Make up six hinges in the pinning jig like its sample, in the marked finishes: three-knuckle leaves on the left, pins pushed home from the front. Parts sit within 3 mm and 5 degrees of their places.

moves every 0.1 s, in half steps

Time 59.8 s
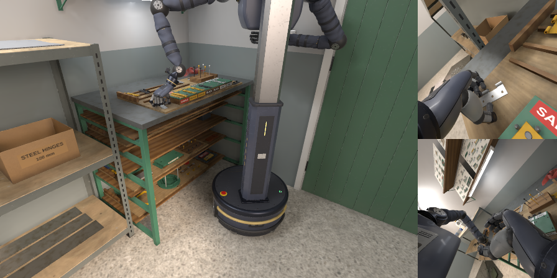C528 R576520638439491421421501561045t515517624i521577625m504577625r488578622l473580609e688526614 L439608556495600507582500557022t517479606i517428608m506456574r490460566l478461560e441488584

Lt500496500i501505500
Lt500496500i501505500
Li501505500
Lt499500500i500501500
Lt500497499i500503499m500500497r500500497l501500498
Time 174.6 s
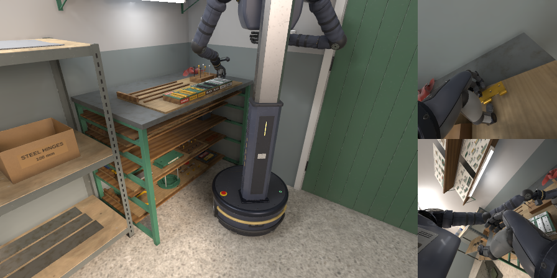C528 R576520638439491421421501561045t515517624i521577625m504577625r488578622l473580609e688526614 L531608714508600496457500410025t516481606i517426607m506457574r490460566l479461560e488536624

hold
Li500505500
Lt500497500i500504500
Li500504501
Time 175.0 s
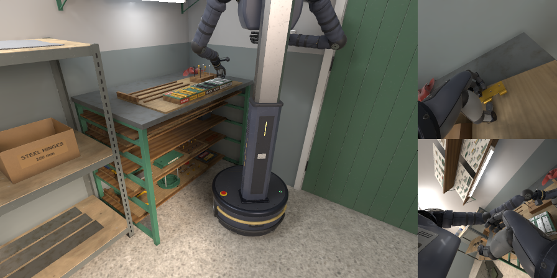C528 R576520638439491421421501561045t515517624i521577625m504577625r488578622l473580609e688526614 L531608714508600496457500410019t517478606i517431607m506457574r490460566l479461560e488536624

Lt500497501i500504501
Lt500501500i500501500
Lt500498499i500502499m500500498r500500498l500500498
Lt500497499m500500497r500500497
Lt500496499i500504499m500500497l501500497
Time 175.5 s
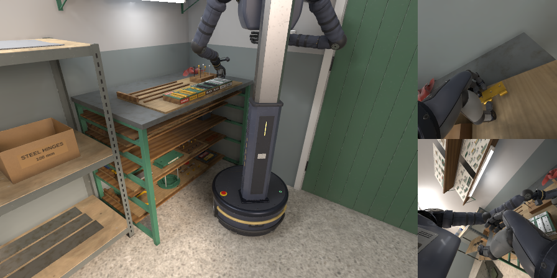C528 R576520638439491421421501561045t515517624i521577625m504577625r488578622l473580609e688526614 L531608714508600496457500410017t517476606i517432607m506456572r490460564l479461558e488536624

Li501504499m500500497r500500497
Lm500500497r500500497l501500498
Lm500500497l500500498
Lm500500497r500500497l500500498
hold
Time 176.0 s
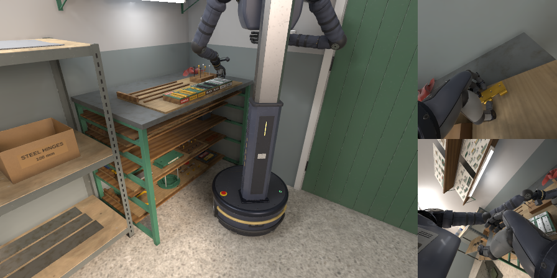C528 R576520638439491421421501561045t515517624i521577625m504577625r488578622l473580609e688526614 L531608714508600496457500410017t517476606i517431608m506456567r491460560l479461555e488536624

L501502498t500497499i501506498m500500497r499499498l500499498
L501500498t500495498i501508497r499499498
L501494498m500500497l500499498
L500484500t500494498i501509497m500499498r500499498l500499498
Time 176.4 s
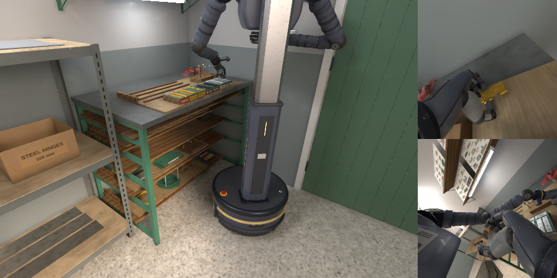C528 R576520638439491421421501561045t515517624i521577625m504577625r488578622l473580609e688526614 L531607714508600496457500410017t517475606i517431608m506456564r490459558l478459553e488536624

L500476500502504501500
L503472497499512504500
L505468494498520509500m500499499r500499499
L508464488497534513500
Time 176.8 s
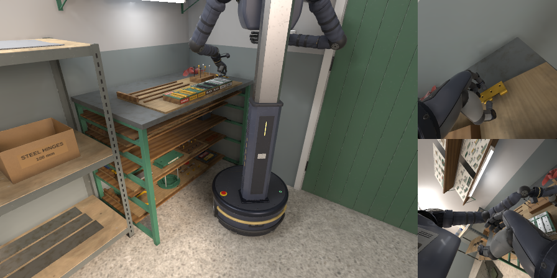C528 R576520638439491421421501561045t515517624i521577625m504577625r488578622l473580609e688526614 L532601713502600495446497416017t518475606i517432608m506455563r490458557l478459551e485534625

L510464482494546519500
L508460478494552522500
L509458471494558522500
L506460466496560520500
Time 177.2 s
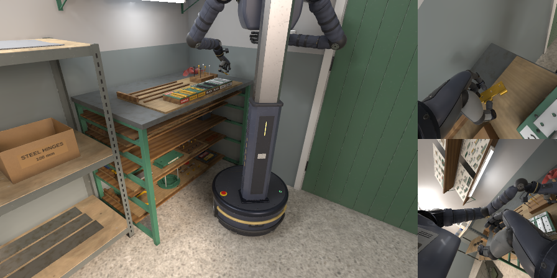C528 R576520638439491421421501561045t515517624i521577625m504577625r488578622l473580609e688526614 L533592707483598494419483445017t518475606i517432608m506455563r490458556l478459551e481528631

L503460463494560519500
L499462456493560520500
L497464452494560519500
L494468449493560517500
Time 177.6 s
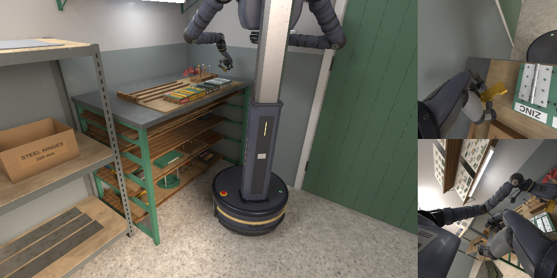C528 R576520638439491421421501561045t515517624i521577625m504577625r488578622l473580609e688526614 L532584698468595502406469486017t518475606i517432608m506455563r490458556l478459551e476523635

L491470444493562517500
L486472440494562516500
L483474437492560515500
L478478431490560515500
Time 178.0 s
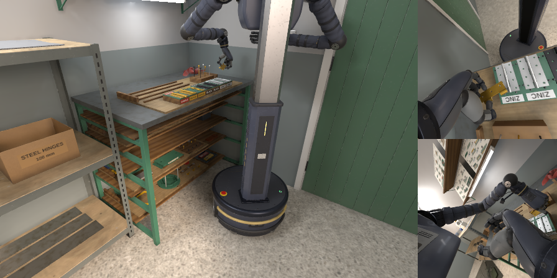C528 R576520638439491421421501561045t515517624i521577625m504577625r488578622l473580609e688526614 L528578684460591515415458531017t518475606i517432608m506455563r490458556l478459551e472518635

L474480427488562514500
L471484424487562512500
L468488419487560512500
L463492415485560511500
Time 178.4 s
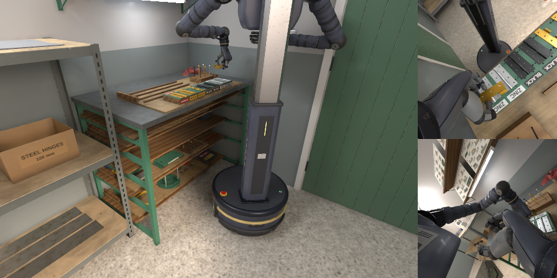C528 R576520638439491421421501561045t515517624i521577625m504577625r488578622l473580609e688526614 L523575670461589525439455565017t518475606i517432608m506455563r490458556l478459551e465514633

L459494411484560510500
L453500408481560510500
L450506406479560508500t499495499i502510495r500499499
L445510402478558507500
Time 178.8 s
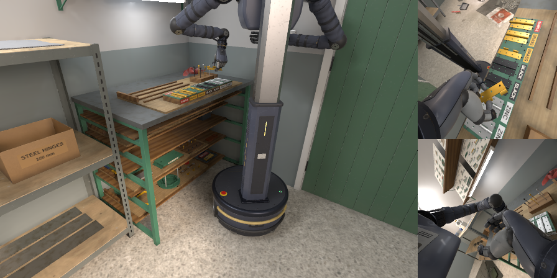C528 R576520638439491421421501561045t515517624i521577625m504577625r488578622l473580609e688526614 L512575647469590530484464592017t517475606i517432608m506455563r490457556l478459551e458509626

L441514400476558506500
L437520402475556505500
L434526402473554503500
L431532405473552500500
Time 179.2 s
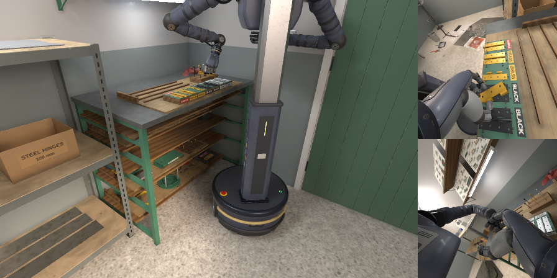C528 R576520638439491421421501561045t515517624i521577625m504577625r488578622l473580609e688526614 L498580625479595524526482595017t517476607i517432608m506455563r490457556l478459551e451504616

L432538411473548500500
L434542418476546500500
L437542429477540499500
L454544449483528498500
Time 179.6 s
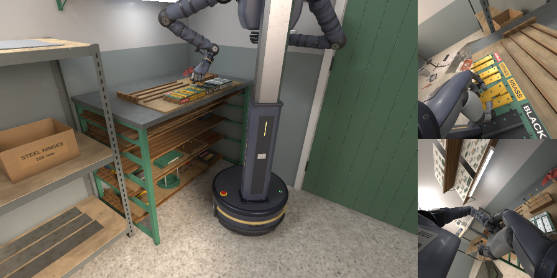C528 R576520638439491421421501561045t515517624i521577625m504577625r488578622l473580609e688526614 L484590608485598512556498583018t517476607i517432608m506455563r490457556l478459551e446499607

L474542472490516499500
L489526491
L498508499499502502500
hold
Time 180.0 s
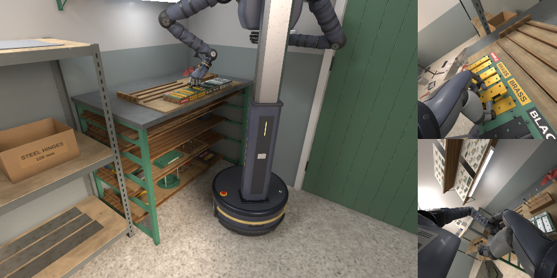C528 R576520638439491421421501561045t515517624i521577625m504577625r488578622l473580609e688526614 L482595605486598510560500580018t517476607i517432608m506455563r490457556l478459551e447501606

L500498500
hold
hold
hold
L500498503
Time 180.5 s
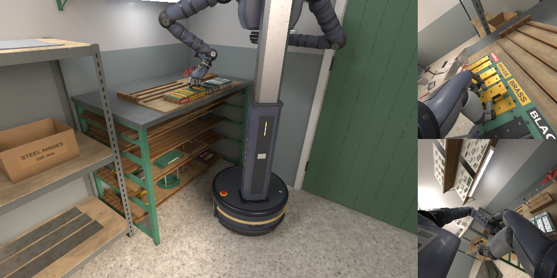C528 R576520638439491421421501561045t515517624i521577625m504577625r488578622l473580609e688526614 L482595605486598510560500580018t517476607i517432608m506455563r490457556l478459551e447501606

hold
hold
hold
L501506496505502504500
L502512494506504508500
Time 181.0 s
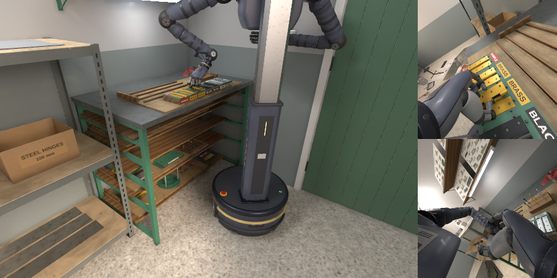C528 R576520638439491421421501561045t515517624i521577625m504577625r488578622l473580609e688526614 L482595606485598512561500579018t517476607i517432608m506455563r490457556l478459551e447501606

L501510498505502507500
hold
L497500500
L496502502
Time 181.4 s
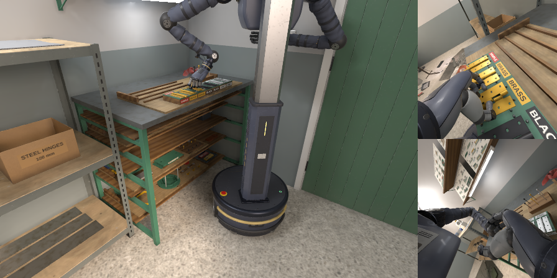C528 R576520638439491421421501561045t515517624i521577625m504577625r488578622l473580609e688526614 L481596605482597514561500579018t517476607i517432608m506455563r490457556l478459551e448503606

hold
L502502501
L503502500498500499500
L501504498497500497500
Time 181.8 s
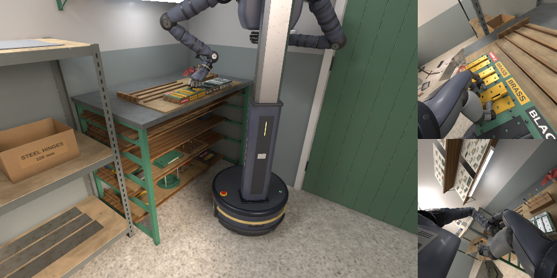C528 R576520638439491421421501561045t515517624i521577625m504577625r488578622l473580609e688526614 L481597606482597513561500579018t517476607i517432608m506455563r490457556l478459551e448503607

L500504500497500495500
L500502500495500493500
hold
hold
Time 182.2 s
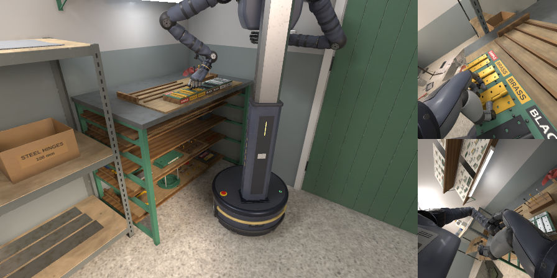C528 R576520638439491421421501561045t515517624i521577625m504577625r488578622l473580609e688526614 L482598606486598511562500579018t517476607i517432608m506455563r490457556l478459551e448503607

L501500498
hold
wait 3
L500500497
hold
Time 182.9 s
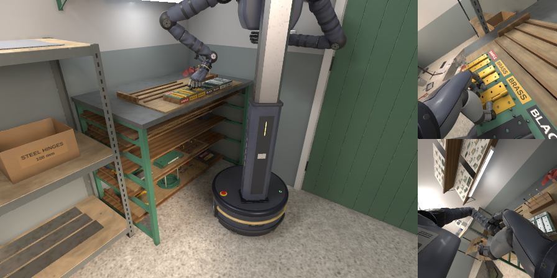C528 R576520638439491421421501561045t515517624i521577625m504577625r488578622l473580609e688526614 L482598605486598511562500579018t517476607i517432608m506455563r490457556l478459551e448503607

hold
Lt499493497i501508496
hold
L500502500498500499500
L500504500497500497500
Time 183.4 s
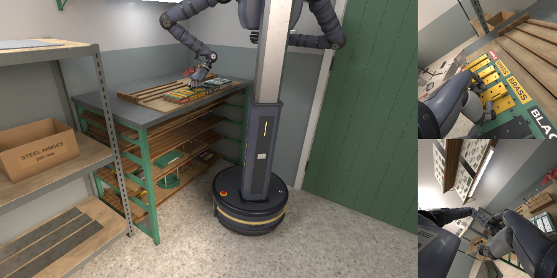C528 R576520638439491421421501561045t515517624i521577625m504577625r488578622l473580609e688526614 L482598605486598510561500579018t517476607i517432608m506455563r490457556l478459551e448503606

L502504501498500496500
L502504501498500496500
L499504502
hold
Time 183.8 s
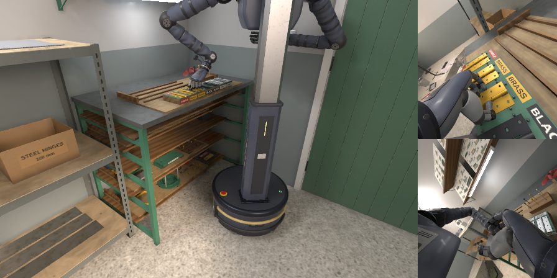C528 R576520638439491421421501561045t515517624i521577625m504577625r488578622l473580609e688526614 L482599605489599509561500579017t517475606i517432608m506455563r490457556l478459551e447502607

hold
hold
R496524489494498498500 Lt500496499i501507498
R493552478487494497500 L498500499t500499499i500502499
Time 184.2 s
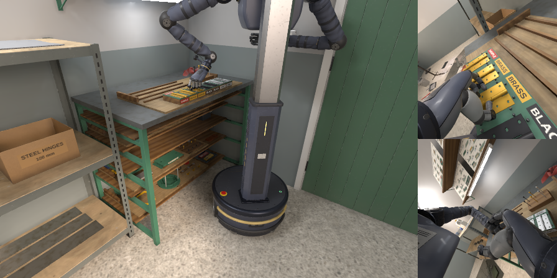C528 R575524637440489421420504560045t515517624i521577625m504577625r488578622l473580609e688527614 L482599605489599509561500579017t517475606i517432608m506455563r490457556l478459551e447502606

R488578471483488493500 Lt500501500i500499500
R481596467478484486500 L498498499t500502500i500498500
R475608465476480479500 L500496500t499504501i499496500
R472612465477476472500 L500492500t499505501i499495500
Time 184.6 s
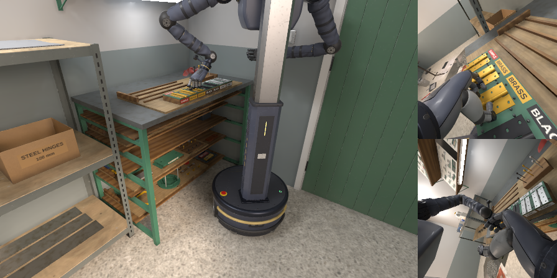C528 R572542630448482417415520549045t515517624i521577625m504577625r488578622l473580609e681532613 L482598605488599509561500579021t517478607i517430608m506455563r490457556l478459551e447502606

R470614468479474466500 L500480503500498500500t498506500i499493500m500501505r500502504l500501502
R468616472480472462500e447520552 L503468508503496500500t499504500m500502507r500501504l500502505
R469616478481468454500 L510466528511492499500t500502499m500502507r500502507l500501504
R472616483484468449500 L519470551521484500500m500500506
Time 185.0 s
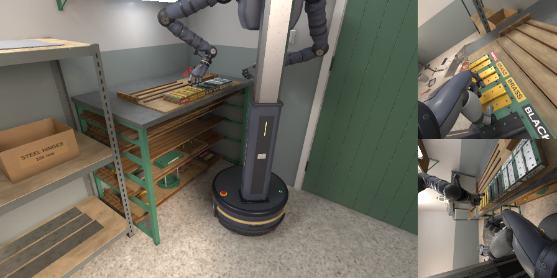C528 R565571623464480409419556520045t515517624i521577625m504577625r488578622l473580609e669537623 L483591610488598514557495582028t516483607i516423608m506457570r490459561l478460555e446499606

R476614487488468444500 L529472576531472501500m500500505r500500504l501500502
R483608493492466440500 L533470596540464500500r500500502
R490594502496470441500 L534468607543458500500r500500502l500500502
R498578509501474445500 L533466608541454499500l500500502
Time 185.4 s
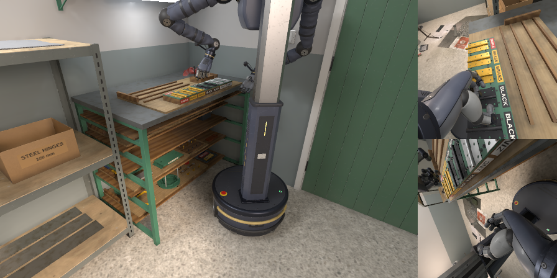C528 R563594622479486403449586499045t515517624i521577625m504577625r488578622l473580609e650539636 L490584632480590538532470590028t516483607i516423608m506457574r490459565l478460557e447499610

R504558511503480454500 L529466610537452498500r500500502e512504537
R506538511505486467500 L526468613537448495500
R505520507505492483500 L522468615535444493500l500500501
L517466614532440491500
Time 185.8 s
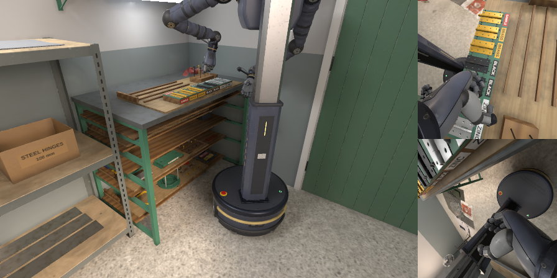C528 R564601623485492401468595497045t515517624i521577625m504577625r488578622l473580609e639537642 L494578655467581548498448585028t516483607i516423608m506457574r490459566l478460559e450501618

L512466614529438488500
L506468612525436487500
L497472606522434484500l501501500
L490476600517434483500
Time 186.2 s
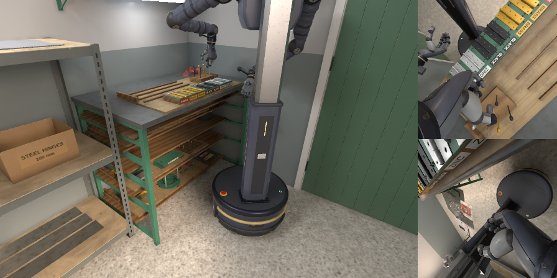C528 R564601623485492401468595497045t515517624i521577625m504577625r488578622l473580609e639537642 L494570682449576540450436558028t516483607i516423608m506457574r490459566l479461559e454502626

L485478590513434482500
L480480584510434479500
L475484574508432478500
L470488567506432478500
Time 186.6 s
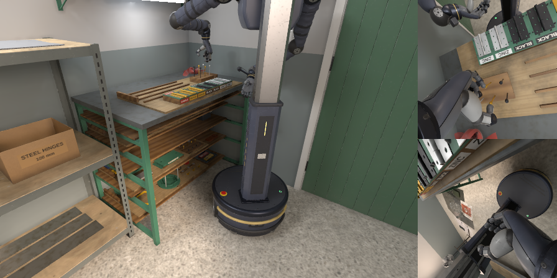C528 R564601623485492401468595497045t515517624i521577625m504577625r488578622l473580609e639537642 L489566699446583517419444518028t516483607i516423608m506457574r490459566l479461559e457503631

L467492559501434477500
L464496551501434474500
L463500542500436473500
L461504535497436473500
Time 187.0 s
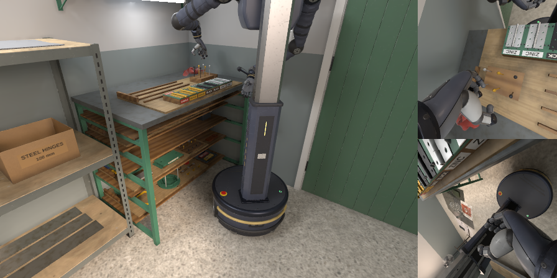C528 R564601623485492401468595497045t515517624i521577625m504577625r488578622l473580609e639537642 L483566708459591495411459480028t516483607i516423608m506457574r490459566l479461559e459504634

L459506528495436472500
L460510521495436469500e497502495
L461512514496436468500
L461514508496438468500
